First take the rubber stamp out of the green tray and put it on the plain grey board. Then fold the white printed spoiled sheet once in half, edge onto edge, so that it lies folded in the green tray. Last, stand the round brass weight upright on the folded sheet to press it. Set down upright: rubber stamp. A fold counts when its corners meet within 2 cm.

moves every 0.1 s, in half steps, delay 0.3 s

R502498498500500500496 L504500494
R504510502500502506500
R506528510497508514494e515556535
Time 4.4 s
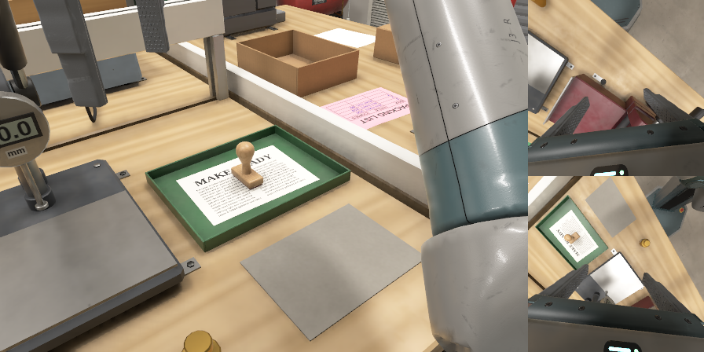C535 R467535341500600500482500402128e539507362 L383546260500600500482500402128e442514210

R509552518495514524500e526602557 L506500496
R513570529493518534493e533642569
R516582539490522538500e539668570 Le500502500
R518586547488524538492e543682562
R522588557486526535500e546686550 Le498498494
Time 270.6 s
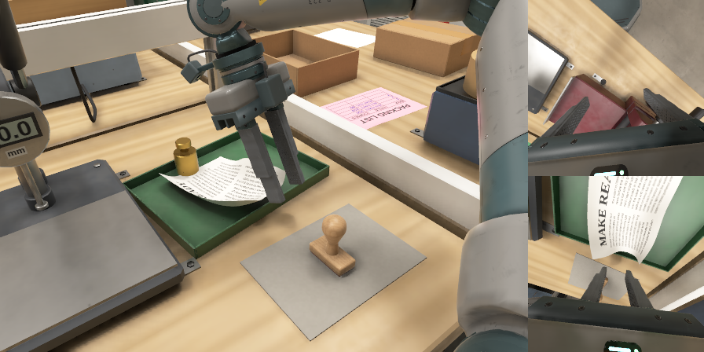C535 R507591367530593477559501581044e570522366 L383546260500600500482500402128e442514210

R498524510525496535500
R495522512523496531500
R489516516
R485508515509498512500
R483498515
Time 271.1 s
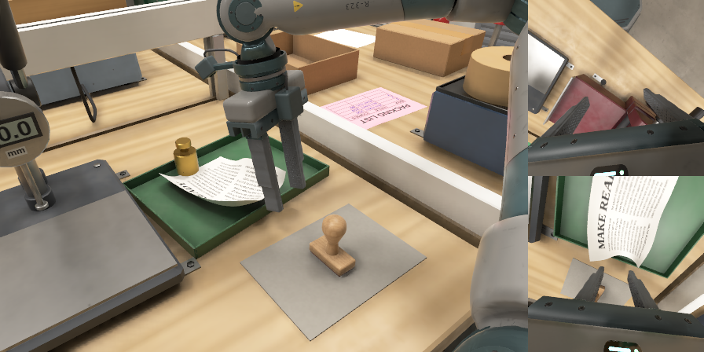C535 R506595369514599490557501582056e581522361 L383546260500600500482500402128e442514210

R483492513
R485484511500502500500
R488480509
R488476507500504500500
R488476507
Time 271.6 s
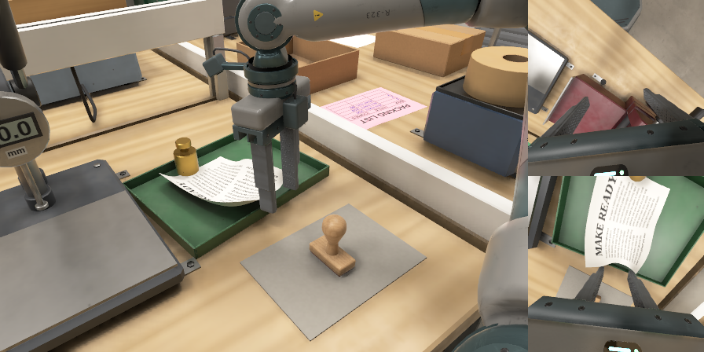C535 R504597372504600497556500583056e585523360 L383546260500600500482500402128e442514210

R488476507500504502500
R490478506500504500500
R492482504500504500500
hold
hold
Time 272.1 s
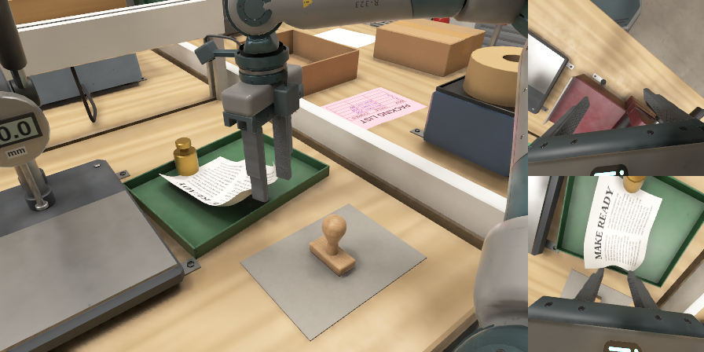C535 R501594374504600496557500582056e582522361 L383546260500600500482500402128e442514210

hold
R502498498
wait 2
R498496502
R492494506502502500500
R488492509
R485492511
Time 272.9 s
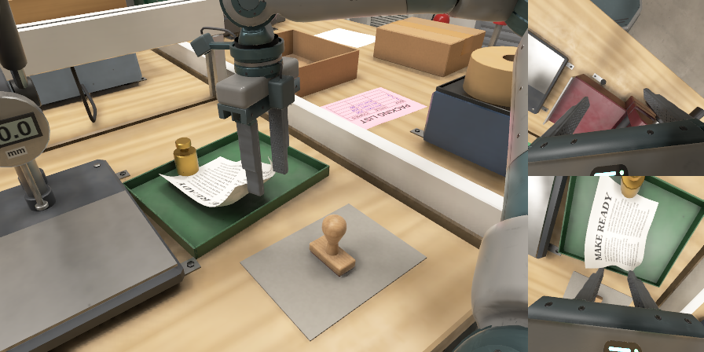C535 R500592375504600496559500581056e581522362 L383546260500600500482500402128e442514210

R483492513500502500500
R485494511
R490496508
R494496504500502502500
hold
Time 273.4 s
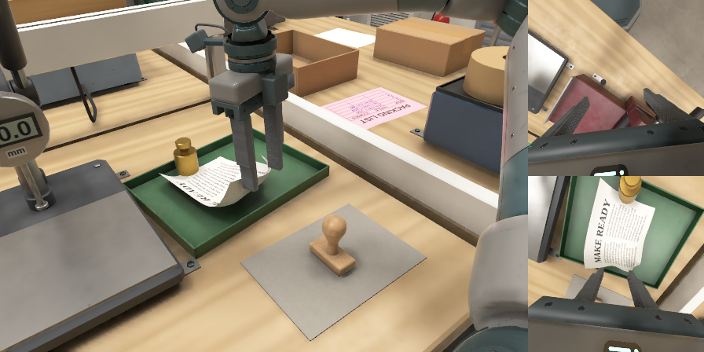C535 R497591377504600497560500580056e578522363 L383546260500600500482500402128e442514210

hold
hold
R508498492500498500500
R517500487
R523502479
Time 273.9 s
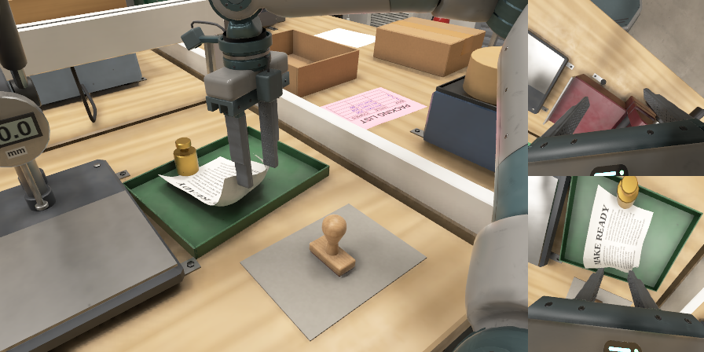C535 R496591378504600496560501580056e577523364 L383546260500600500482500402128e442514210

R525502477500498500500
R527504475500498500500
R527502477
R527502477
R525502475
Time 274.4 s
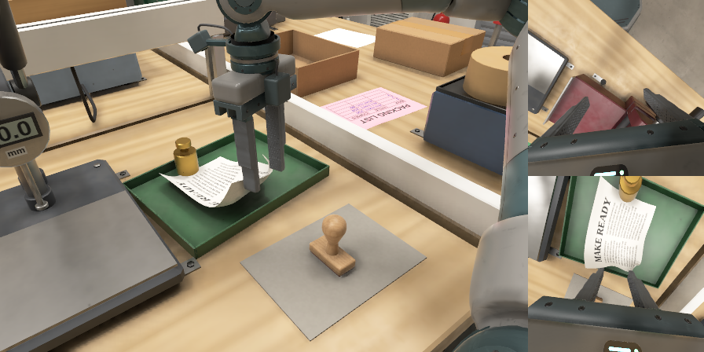C535 R499591375504600496560501580056e579522362 L383546260500600500482500402128e442514210

R525502475
R527502475
R525500475
R523500477
R517500483
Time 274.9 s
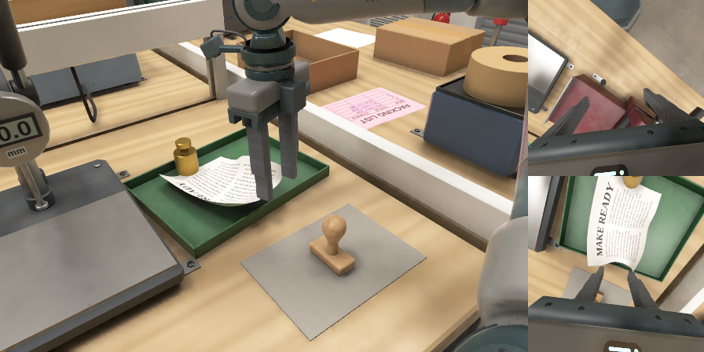C535 R503592371504600497559500581056e584521359 L383546260500600500482500402128e442514210

hold
hold
hold
hold
R499502488504504504540
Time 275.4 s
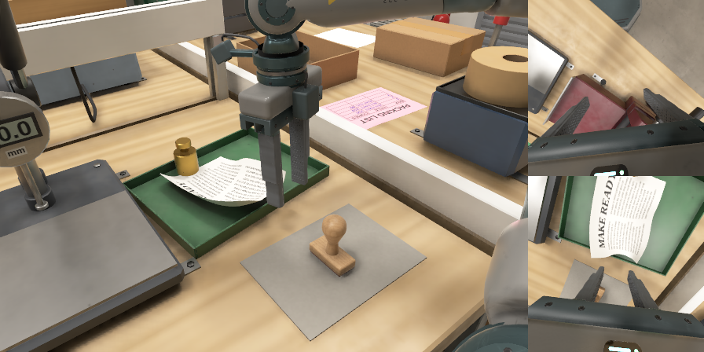C535 R507593368504600496559501581056e588520357 L383546260500600500482500402128e442514210

R493506480506508506540
R485510481506510508540
R476514491506508506532
R470514505
R467516515
